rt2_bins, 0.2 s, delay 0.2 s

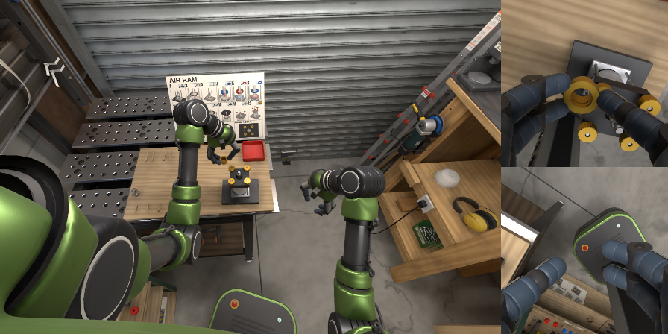R 459 -81 188, 0 0 -100, -50 -86 0, 29, tips 0 -24 145, 12 22 146, -12 22 147. L 535 251 199, 0 1 -100, 49 -87 -1, 21, tips 0 19 145, 12 -20 147, -12 -19 146. Base. Camera 102 22 859, 53 16 -83, 29 -96 0

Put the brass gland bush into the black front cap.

0 128 128 128 128 128 128 197 128 128 128 128 128 128 128 128 128 125 117 126 128 129 121 242 128 128 128 128 128 128 128 128 128 128 128 128
